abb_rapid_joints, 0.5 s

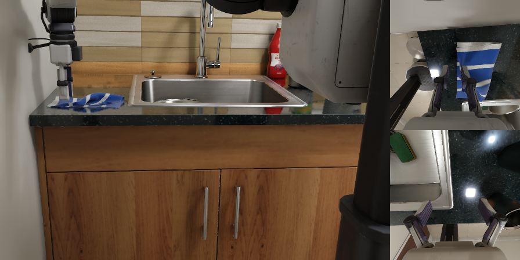R joints 119 -17 68 10 -50 8, 661 -96 259, 0 0 -100, 0 -100 0, 96. L joints 121 44 69 -29 -48 64, 552 613 212, 0 0 -100, 99 -10 0, 26. Torso joints 739. Camera -614 392 469, 95 -11 -30, -11 -99 3
T_ROB_R: MoveAbsJ [118.7,-16.6,68.0,10.3,-50.0,8.0], vmax, fine, tool0;
T_ROB_R: g_MoveTo 96.0;
T_ROB_L: MoveAbsJ [121.0,44.4,68.9,-28.9,-47.6,64.3], vmax, fine, tool0;
T_ROB_L: g_MoveTo 25.9;
Set_torso [739.0];

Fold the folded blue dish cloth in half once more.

T_ROB_R: MoveAbsJ [118.7,-16.7,68.0,10.3,-50.0,8.1], vmax, fine, tool0;
T_ROB_L: MoveAbsJ [124.7,39.1,78.0,-31.0,-43.1,91.9], vmax, fine, tool0;
